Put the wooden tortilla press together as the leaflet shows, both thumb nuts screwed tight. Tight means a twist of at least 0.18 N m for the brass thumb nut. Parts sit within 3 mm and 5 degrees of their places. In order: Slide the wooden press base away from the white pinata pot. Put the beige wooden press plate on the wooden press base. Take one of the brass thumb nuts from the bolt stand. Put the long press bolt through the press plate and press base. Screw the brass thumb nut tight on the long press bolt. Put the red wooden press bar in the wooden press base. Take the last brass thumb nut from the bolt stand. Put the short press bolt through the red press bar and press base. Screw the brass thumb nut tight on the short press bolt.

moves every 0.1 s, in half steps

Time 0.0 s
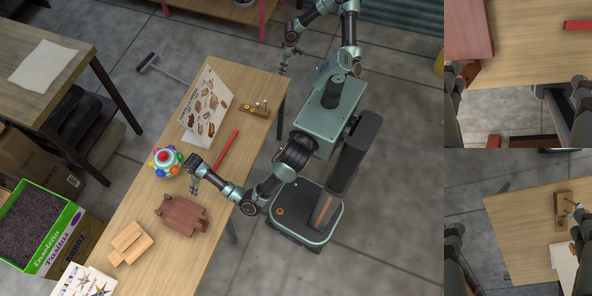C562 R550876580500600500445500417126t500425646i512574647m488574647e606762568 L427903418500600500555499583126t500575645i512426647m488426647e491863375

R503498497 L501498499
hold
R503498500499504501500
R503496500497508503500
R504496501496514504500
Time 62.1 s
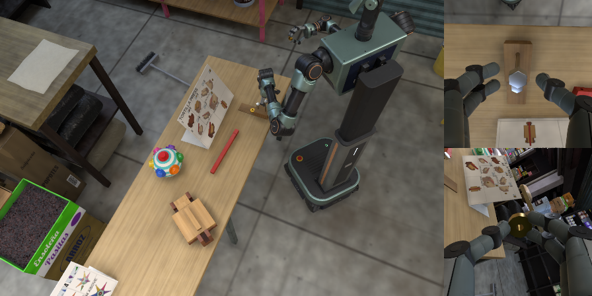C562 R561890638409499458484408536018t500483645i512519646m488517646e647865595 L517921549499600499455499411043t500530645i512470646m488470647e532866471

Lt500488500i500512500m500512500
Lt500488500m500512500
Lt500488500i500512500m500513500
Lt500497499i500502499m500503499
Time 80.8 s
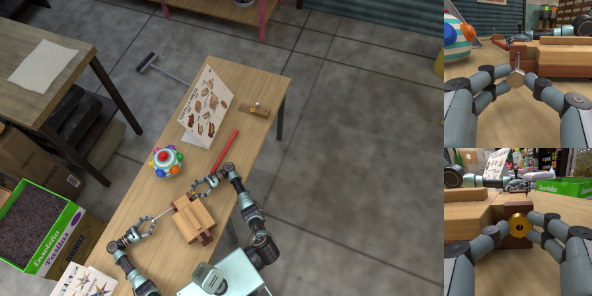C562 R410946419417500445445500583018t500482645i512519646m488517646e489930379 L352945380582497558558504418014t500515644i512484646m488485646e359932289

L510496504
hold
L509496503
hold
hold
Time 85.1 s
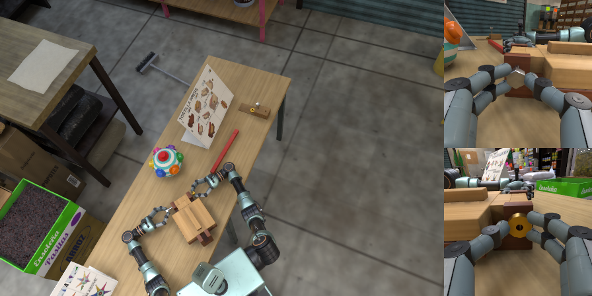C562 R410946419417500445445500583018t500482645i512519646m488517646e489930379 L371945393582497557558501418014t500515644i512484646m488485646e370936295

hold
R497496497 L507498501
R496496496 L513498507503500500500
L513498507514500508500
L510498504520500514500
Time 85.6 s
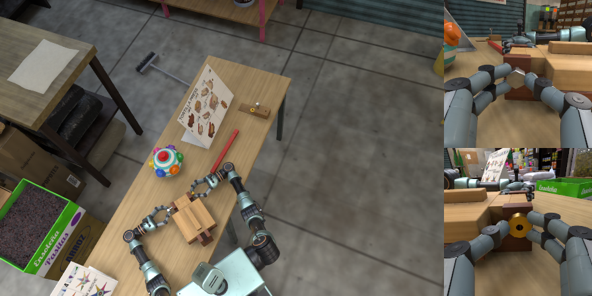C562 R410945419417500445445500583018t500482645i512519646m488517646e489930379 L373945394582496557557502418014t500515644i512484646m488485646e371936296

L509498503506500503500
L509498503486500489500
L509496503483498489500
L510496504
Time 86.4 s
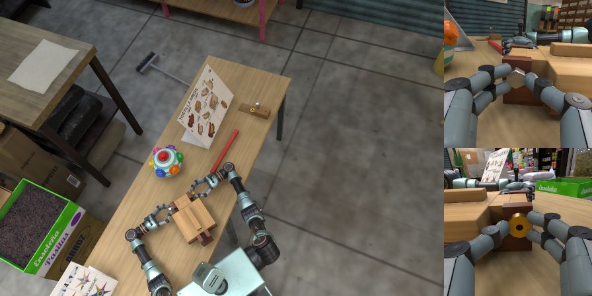C562 R410946419417500445445500583018t500482645i512519646m488517646e489930379 L375945395581497558558500419014t500515644i512484646m488485646e373937296

hold
hold
R501496496
R501494493503498500500
R501494493514498508500 L501498499
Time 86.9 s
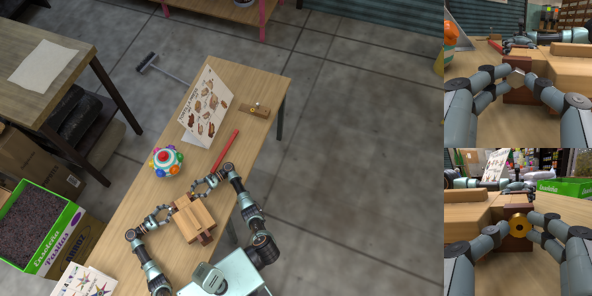C562 R410945418417500444444498583018t500482645i512519646m488517646e489930379 L375945395581497558558500419014t500515644i512484646m488485646e373937296

R500496497520500514500 L503498500
R499498496504500504500
R499498496483500489500 L506496500
R499498496471500481500 L506496500
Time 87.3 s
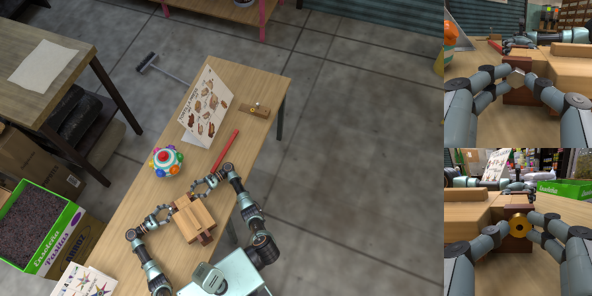C562 R409945418417500444444500583018t500482645i512519646m488517646e489930379 L375945396581497558558500419014t500515644i512484646m488485646e373937296

R500496497473500482500 L506498500
R501496496493500496500 L506498500
R501496496517500511500 L506498500
R500496494531500519500 L506498500
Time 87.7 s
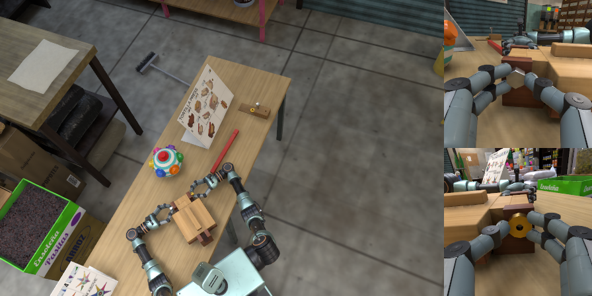C562 R409945418417500444444500583018t500482645i512519646m488517646e489930379 L376945396581497558558500419014t500515644i512484646m488485646e374937297

R499496496529500519500 L504498501
R499496496507500504500
R499496496486500492500
R499498496484500490500
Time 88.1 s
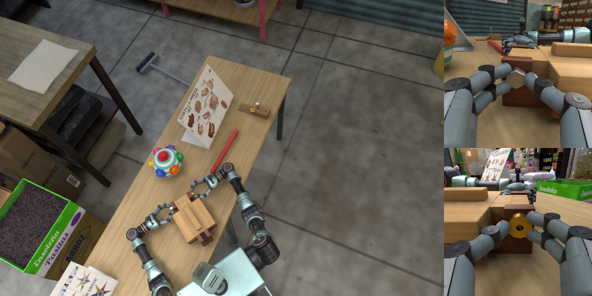C562 R409945418417500444444496583018t500482645i512518645m488517646e489930378 L376945396581497558558501419014t500515644i512484646m488485646e374937297

hold
R499496496
hold
R499496496494500497500 L504496499506500503500
R499496496474500483500 L503496500527502518500
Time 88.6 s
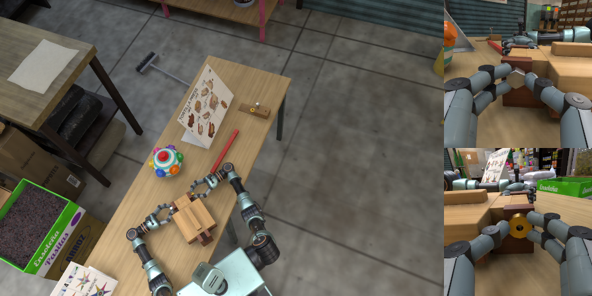C562 R409945418417500444444503583018t500482645i512518645m488517646e489930378 L376945396582497558558504419014t500515644i512484646m488485646e374937297

R500496494451500467500 L503498500550502535500
R500496494439500460500 L503498500563502544500
R499496496434502459500 L503500500566502547500
R499496496436502457500 L503498500564502549500
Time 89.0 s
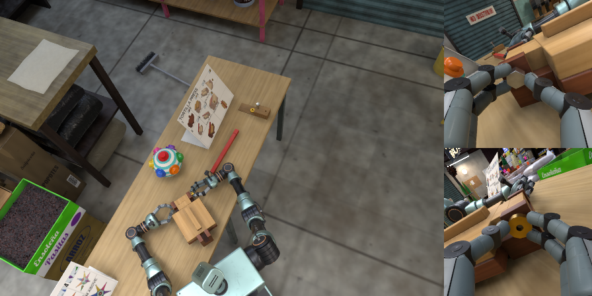C562 R409945418416500445453553571018t500482645i512518645m488517646e489931378 L376946396583498555547555431014t500515644i512484646m488485646e373935299

R499496496436500457500 L503498500564502549500
R499496496437500459500 L501498501564500546500
R499496496440500461500 L501498501560500544500
R500496494461502474500 L503496500539500529500
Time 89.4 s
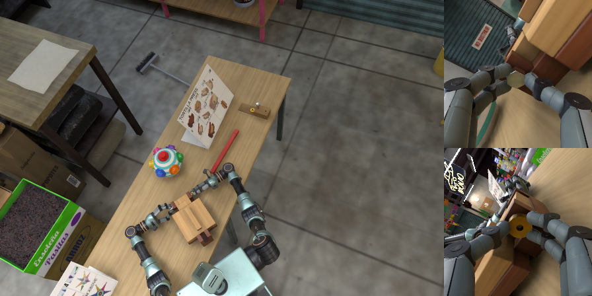C562 R409945418416500445473587541018t500482645i512518645m488517646e490931378 L376946397584500555524590463014t500516645i512484646m488485646e372934300

Rt500525487i500479491m500484494
R500496494496500499500
R499496496 L504498499501500501500
hold
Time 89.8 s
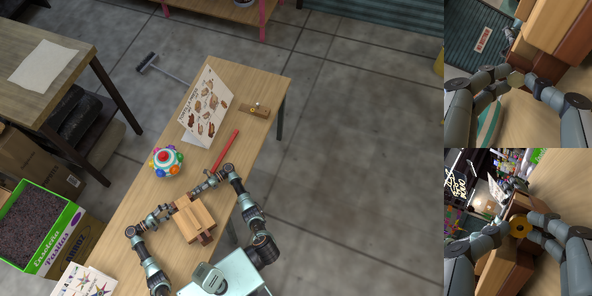C562 R409945418416500446475589538018t500483645i512518645m488517646e490931378 L376946397584500555522591466014t500516645i512484645m488485646e372934300

hold
Rt500519492i500484494m500487496
Rt500507498i500494499m500496499 L501498499
Rt500499500i500501500m500501500
Rt500498500i500502500m500502500
Rt500497500i500502500m500503500
Rt500497500i500502500
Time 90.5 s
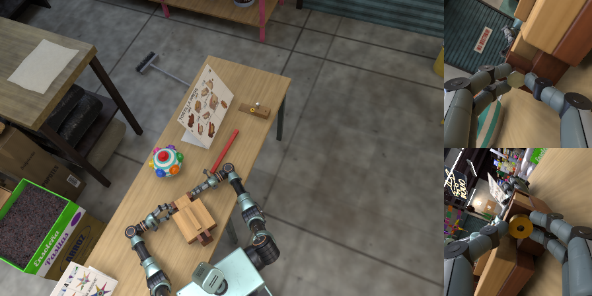C562 R409945418416500446475589538025t500480645i512522646m488521646e490931377 L376946397584500555522592466014t500516645i512484646m488485646e372934300

hold
Ri500501499m500501499
hold
R503496500 L503496497
R504496501507500504500 L503496497493500496500
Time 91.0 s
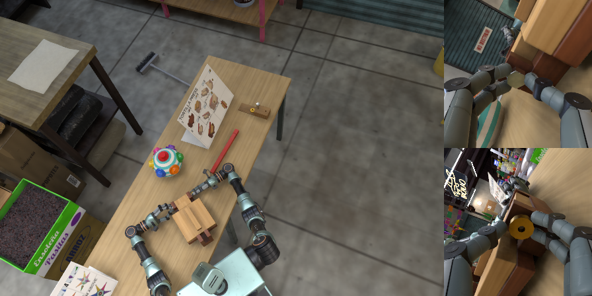C562 R409944418416500446475589538028t500478645i512523645m488523646e490931378 L376946397584500555522591466014t500516645i512484646m488485646e372934300

R506496500541500526500 L501496496459500474500
R503498497577500550500m500499500 L500496497423500450500
R501498496596500562500i500499500 L500496497404500438500
R501500496597500564500i500498501 L501496496403500436500
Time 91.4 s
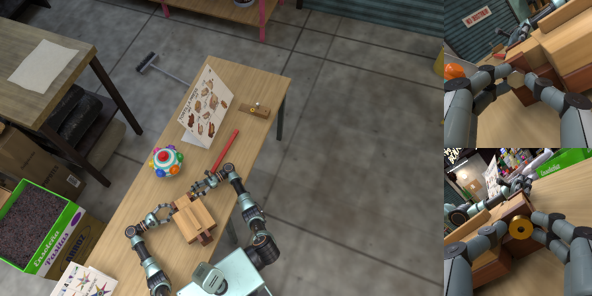C562 R410945418416500446451544575028t500478645i512523645m488523646e490931378 L376945397584501554547549426014t500516645i512484646m488485646e372934300

R501500496596500562500 L501496496406500436500
R500500497597500564500i500498500 L501496496403500436500
R501500499596500562500 L501494499406500439500
R501500499596500562500i500500501m500500501 L501494499406500436500
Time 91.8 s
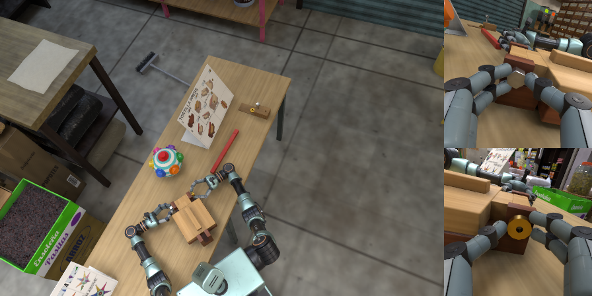C562 R410945418416500446449464578027t500478645i512521646m488522646e490931378 L376945397584500554552469420014t500516645i512484646m488485646e372934299

R501500499597500564500t500503501i500497501m500497501 L501494499404500435500
R499498499597500564500 L501496499404500438500
R499496499550500532500t500501500i500499500m500499500 L501496499451500470500
R500496497474500483500t500504498i500497499m500497499 L500498497526500517500
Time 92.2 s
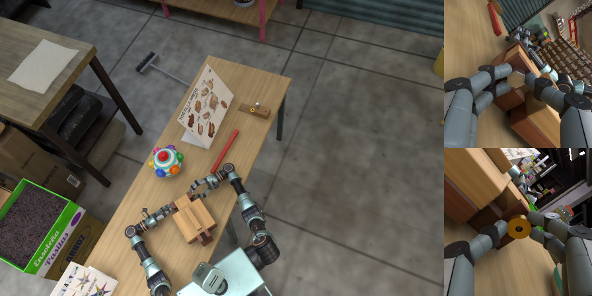C562 R409945418416500446467421551024t500479646i512519647m488521647e490931378 L376944397584500554535424446014t500516645i512484646m488485646e373934300

R501496496421500449500t500509496i500494498m500494498 L501500496579500551500
R501496496406500439500t500508497i500495498 L501500496594500561500
R503496497404500438500t500510497i500493498m500493498 L503498497596500562500
R503494497403500436500t500510496 L501498499597502564500
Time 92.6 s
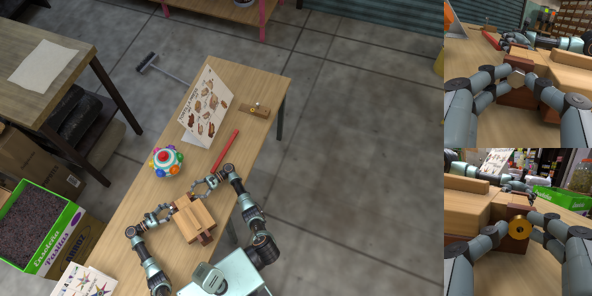C562 R409945418416500446447478582021t500481645i512519646m488520646e490931377 L376945397584500555554482417014t500516645i512484646m488485646e373935299

R503494497403500436500t500512495i500491497m500491497 L501500499597502564500
R500496497404500438500 L500500497596500562500
R501496499403500436500t500507497i500494498m500494498 L500498497597500564500
R501494499404500438500t500501500i500499500m500499500 L500498497594500564500
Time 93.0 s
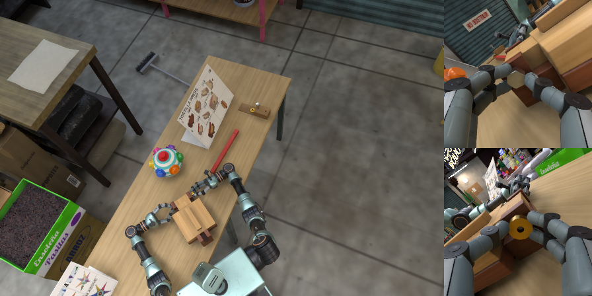C562 R409945418416500446459566563021t500481644i512519646m488520646e490932377 L377945397584500554539569439014t500516645i512484646m488485646e373934300

R501496499423500450500t500498500i500501500m500501500 L500498497576500551500
R503496497490500493500t500497500i500502500m500502500 L500498497511500508500
R503498494556498537500t500497500i500503500m500503500 L501496496444500463500
R501498496590500559500 L501496496411500442500
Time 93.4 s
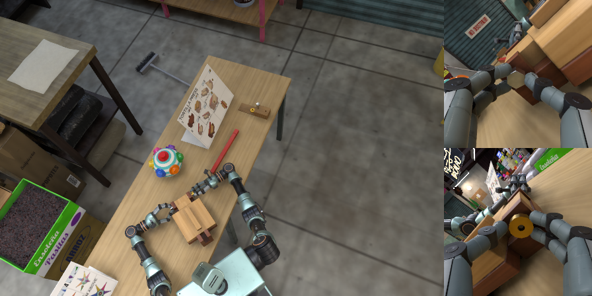C562 R410945418416500445457562565028t500478645i512522647m488523647e490931378 L377945397584500554541566436014t500516645i512485646m488485646e372934300

R500498497597500564500 L500496497404500438500
R501500496597500564500t500499500 L500496497403500436500
R501500499596500562500t500499500m500499500 L501496499403500436500
R501500499596500562500t500498501 L501494499406500436500
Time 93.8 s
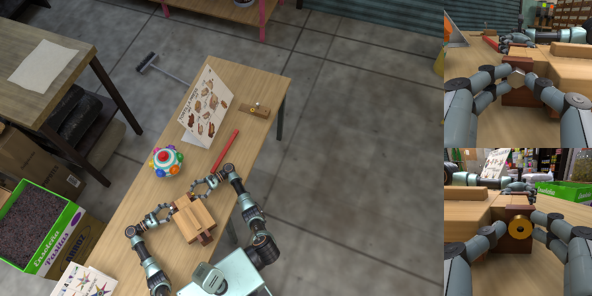C562 R410945418416500446446483583029t500477645i512523647m488524647e490931378 L376945397584500554554488416014t500516645i512485646m488485646e372934300

R500500497596500562500t500500501i500499500m500498500 L501494499407500438500
R500500497597500564500t500504501i500495500m500495500 L500496497404500438500
R499498499596500562500t500505500m500495500 L500496497406500439500
R500498500549500530500t500504499i500498500m500498500 L501496499453500468500
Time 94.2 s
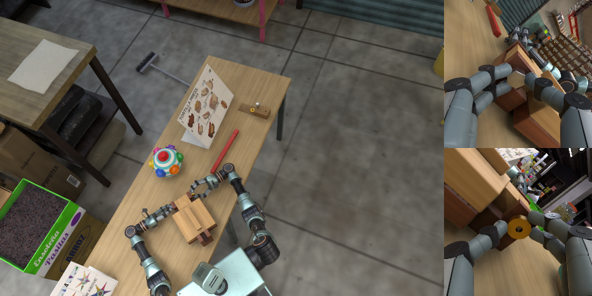C562 R409945418416500446466422553024t500479646i512520647m488520647e490931378 L376945397584500554536426444014t500516645i512485646m488485646e372934300

R500496497473500482500t500509497i500494498m500493498 L503498497526500517500
R501496496421500449500t500513495i500491497m500491497 L503498497579500551500
R503496497409500439500t500510496i500494498m500492497 L501498496594500561500
R503496497404500438500t500507498i500497499m500492498 L500498497597500564500
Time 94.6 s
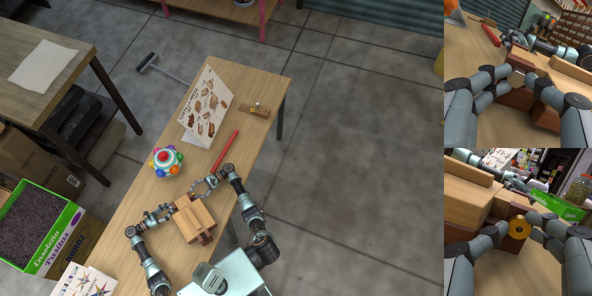C562 R409945418416500445450459576020t500481645i512517646m488520647e490931378 L376945397584500554551464422014t500516645i512484646m488485646e373934299

R503494497404500438500i500497499 L500500497596500562500
R503494497404500438500t500509497i500495499m500491497 L500500497596500562500
R501494499403500436500t500507497i500496499m500491497 L500500497597500564500
R501496499404500438500t500505498i500497499m500494498 L500498497594500564500
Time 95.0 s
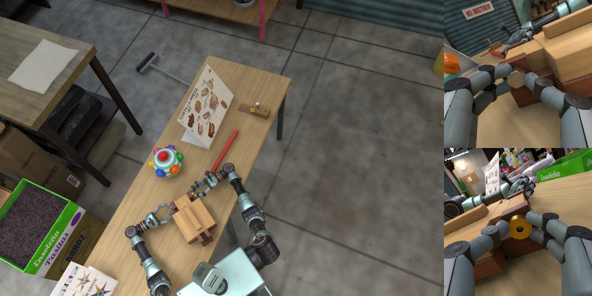C562 R409945418416500446453549573020t500481645i512517646m488520647e490931378 L377945397584500554546553429014t500516645i512484646m488485646e373934300

R501496499403500436500t500501500i500499500m500499500 L500498497596500565500
R503496497423500450500t500499500i500501500m500501500 L500498497577500550500
R501496496489500492500t500497500i500502500m500502500 L500498497513500507500
R503498494557500536500t500496500i500503500m500503500 L501496496444500463500
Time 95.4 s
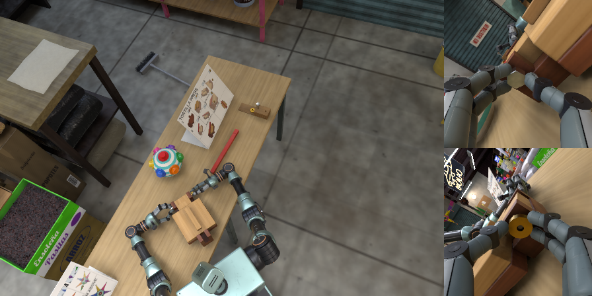C562 R409944418416500446465576554025t500479645i512520646m488523647e490931378 L376945397584500554533579449014t500516645i512485646m488485646e372934300

R501498496590500559500t500496500i500503500 L501496496410500443500
R503498497597500564500i500502499 L501496496404500438500
R500498497597500564500i500501499 L501496496404500438500
R500500497596500562500t500499500 L501496499406500436500
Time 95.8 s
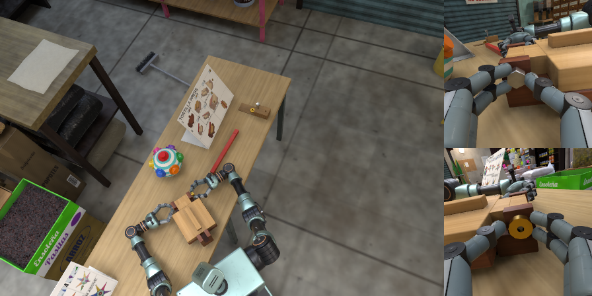C562 R410945418416500446446503584030t500476645i512522646m488525647e490932377 L376945397584500554554509416014t500516645i512485646m488485646e373934299

R500500497596500562500i500501500 L501496499406500436500
R501500499594500561500t500501500i500500501m500497499 L501494499406500436500
R501500499597500564500t500505500i500497501m500494499 L500494497403500436500
R500498500597500564500 L500494497404500438500
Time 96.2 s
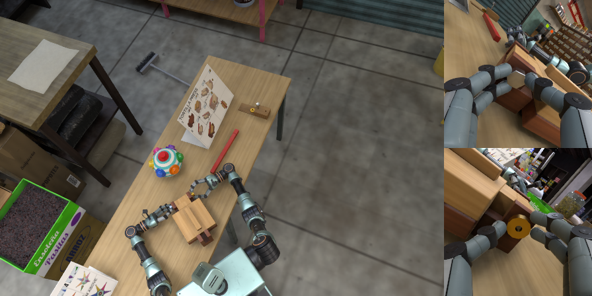C562 R410945418416500446462429559026t500478645i512522647m488521646e490931378 L376945397584500555540433438014t500516645i512485646m488485646e373934299

R500498497550500532500i500495500m500495500 L500496497453500468500
R501496496474500483500t500504498i500497499m500497499 L501498499526500517500
R501496496421500449500t500511495i500492497m500492497 L501500499579500551500
R503496497404500438500t500513494i500492496m500491496 L503498497596500562500
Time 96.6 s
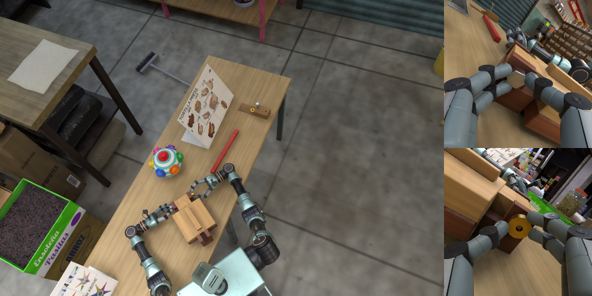C562 R410945418416500446453450573021t500481644i512518646m488519646e490931378 L376945397584500555548454425014t500516645i512484646m488485646e373934299

R503496497403500436500t500510497i500494498m500493498 L501498496597500564500
R503496497404500438500t500511496i500493498m500492497 L500500497594500564500
R501494499406500439500t500515494i500490497m500488496 L500500497594500564500
R500494497406500439500t500513495i500491497m500489496 L500500497596500562500
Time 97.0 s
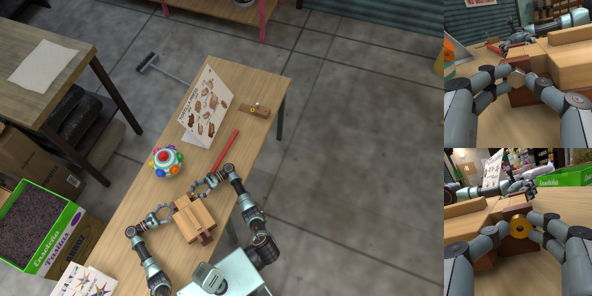C562 R410945418416500446448529580020t500482644i512518646m488519646e490932377 L377945397584500555551534421014t500516645i512485646m488485646e373934299

R500494497404498438500i500490497m500488496 L500500497596502562500
R501496499403498436500t500509497i500493498m500491497 L499498499597500564500
R501496499411500442500 L499498499589500558500
R503496497446500464500t500507497i500495498m500493497 L500498497556500537500
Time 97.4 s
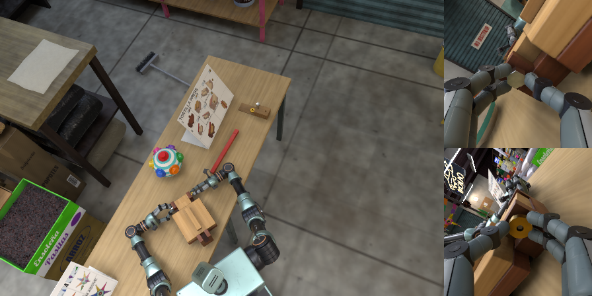C562 R409944418416500446474587541020t500482644i512518646m488519646e490931378 L376945397584500554524590463014t500516645i512485646m488485646e372934300

R503498497480500486500t500509497i500493498m500492498
Rt500510496i500492497m500491497
Rt500512495i500490496m500489496
Rt500508497i500493498m500492498
R503496497501500501500t500502499i500498499m500498499
R503498497511500508500t500499500i500501500m500501500 L500496497490500493500
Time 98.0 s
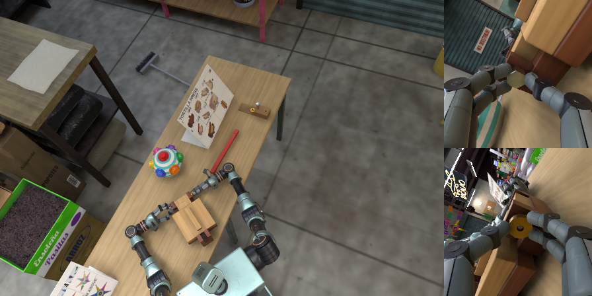C562 R409944418416500446476589538021t500482644i512519646m488520646e490931378 L376946397584500554522591466014t500516645i512485646m488485646e372934300

R503498497546500530500t500497500i500502500m500502500 L501496496456500471500
R503498497579500551500t500497500i500503500m500503500 L501496496421500449500
R501498496594500561500 L501496496406500439500
R501498496597500564500 L503496497404500438500
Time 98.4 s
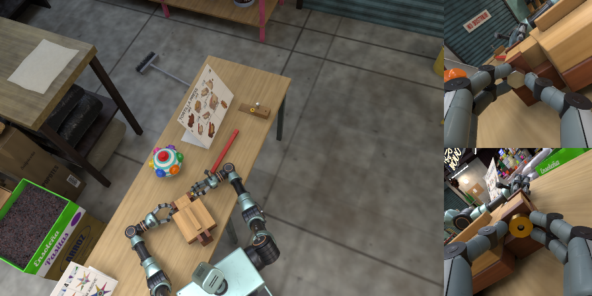C562 R410945418416500446453551572027t500479644i512522646m488523646e490931378 L376945397584500554545555430014t500516645i512485646m488485646e372934300

R500498497596500562500 L503496497406500439500
R500500497596500562500t500499500 L501494499406500436500
R500500497597500564500 L500494497403500436500
R501500499597500564500t500500501i500499500m500498500 L500496497403500436500
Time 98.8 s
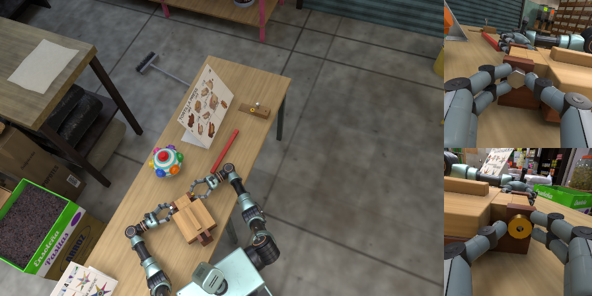C562 R410945418416500446448471580028t500478644i512523646m488523646e490931377 L376945397584500554552476418014t500516645i512485646m488485646e372934300

R501498499597500564500t500503501i500496501m500496501 L501496499403500436500
R500498500593500559500 L501496499409500439500
R500498497541500526500i500496500m500496500 L501496499460500472500
R500496497469500478500t500504499i500498499m500497499 L500496497533500521500
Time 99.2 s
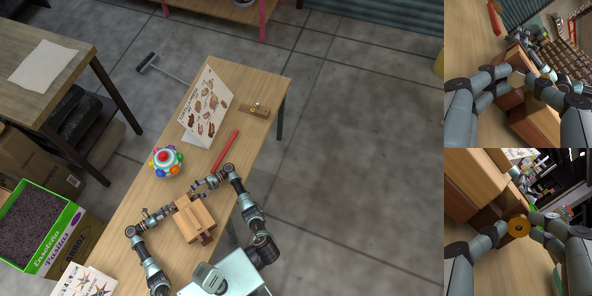C562 R409945418416500446469418548024t500479646i512520647m488521647e490931378 L376945397584500554533421449014t500516645i512485646m488485646e372934300

R501496496419500446500t500511496i500494497m500492497 L501498496581500554500
R501496496407500441500t500510496i500495498m500494497 L501498496594500561500t500476488m500518493
R503496497403500436500t500510497i500494498m500493498 L503500497597500564500
R501494499404500438500t500510497i500493498m500492498 L500500497597500564500
